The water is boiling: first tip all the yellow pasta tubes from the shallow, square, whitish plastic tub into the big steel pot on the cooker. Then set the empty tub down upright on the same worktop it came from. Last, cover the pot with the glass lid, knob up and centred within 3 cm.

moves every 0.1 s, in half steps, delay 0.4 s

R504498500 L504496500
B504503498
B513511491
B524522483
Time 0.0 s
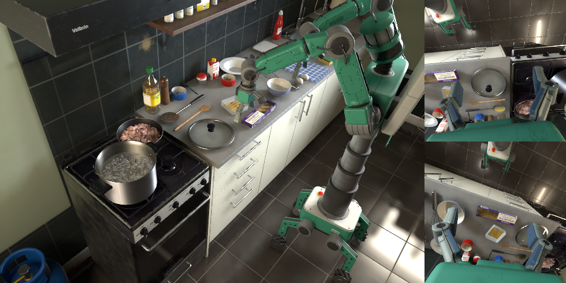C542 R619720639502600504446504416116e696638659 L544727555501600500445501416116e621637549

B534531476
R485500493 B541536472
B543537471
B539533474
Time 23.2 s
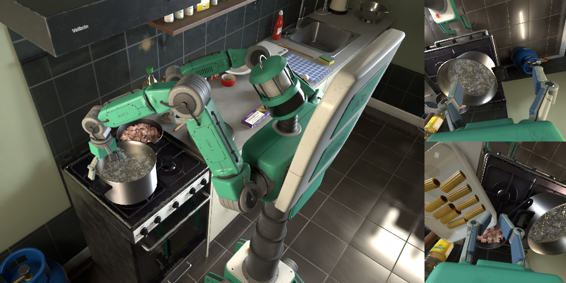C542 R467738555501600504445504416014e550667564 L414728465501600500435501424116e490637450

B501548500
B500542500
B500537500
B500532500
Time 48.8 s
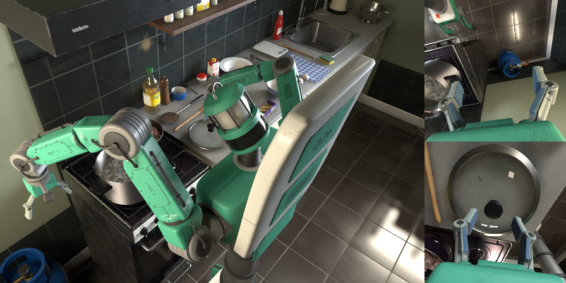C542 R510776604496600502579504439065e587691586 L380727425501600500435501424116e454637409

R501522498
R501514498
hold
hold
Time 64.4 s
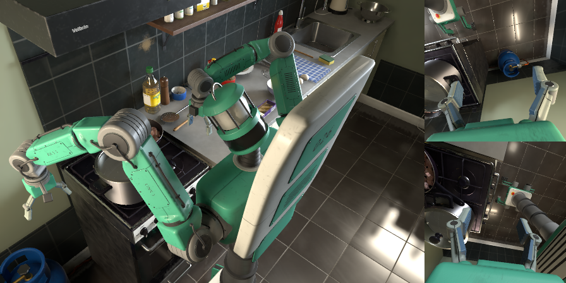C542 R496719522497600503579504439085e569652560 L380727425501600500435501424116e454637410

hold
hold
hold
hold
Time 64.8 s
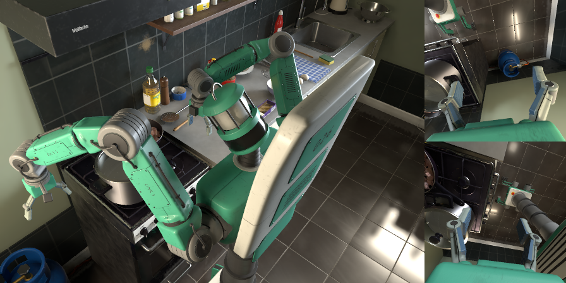C542 R496719522497600503579504439085e569652560 L380727425501600500435501424116e454637410

hold
hold
hold
hold
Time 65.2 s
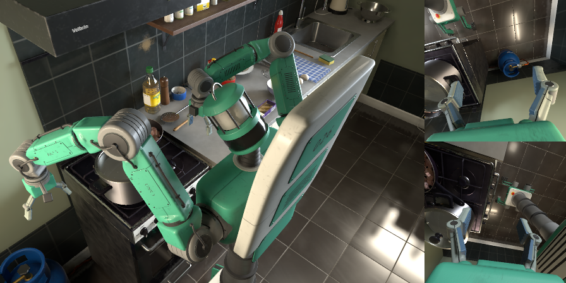C542 R496719522497600503579504439085e569652560 L380727425501600500435501424116e454637410

hold
hold
hold
hold
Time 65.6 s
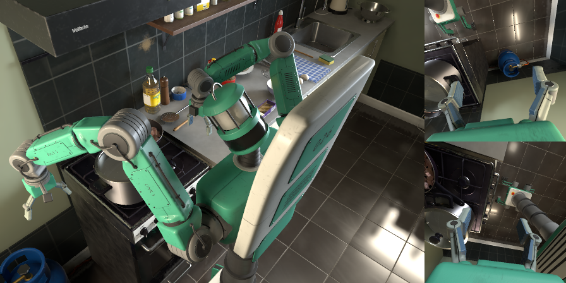C542 R496719522497600503579504439085e569652560 L380727425501600500435501424116e454637410

done
